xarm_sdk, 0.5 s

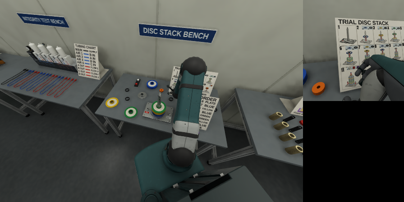R 594 -270 130, 57 21 -79, 36 -93 1, 36, tips 15 12 111, 15 81 112, 6 44 74. Base. Camera 11 147 850, 58 -21 -79, -34 -94 0
arm.set_servo_cartesian([593.8, -269.6, 130.5, 179.1, -37.5, 21.8])
arm.set_gripper_position(316)
arm.move_thumb(15.2, 11.9, 110.6)
arm.move_index(15.3, 81.4, 112.0)
arm.move_middle(6.2, 43.8, 74.2)
base.move(0.0, 0.0, 0.0)

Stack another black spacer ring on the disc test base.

arm.set_servo_cartesian([582.2, -286.6, 42.9, 180.0, -38.1, 18.6])
arm.set_gripper_position(318)
arm.move_thumb(15.2, 12.1, 111.3)
arm.move_index(15.2, 81.4, 112.7)
arm.move_middle(6.2, 43.9, 74.3)
base.move(0.2, 0.0, 0.0)
